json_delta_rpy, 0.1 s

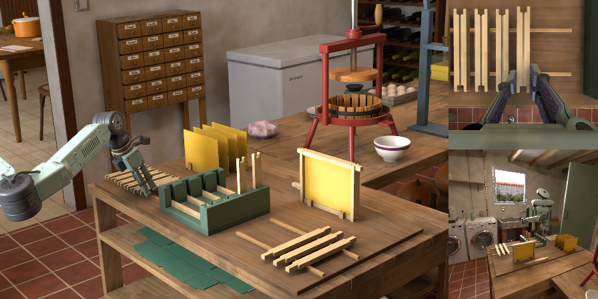R 710 -13 864, 37 20 -91, 47 -88 0, 23. Base. Camera 646 -1891 1583, 16 94 -31, 98 -18 -5

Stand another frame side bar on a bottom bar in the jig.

{"arm": {"position": {"x": 2.7, "y": -3.8, "z": 14.7}, "rotation": {"roll": -1.4, "pitch": 0.5, "yaw": 0.9}, "grip": 0.00}}
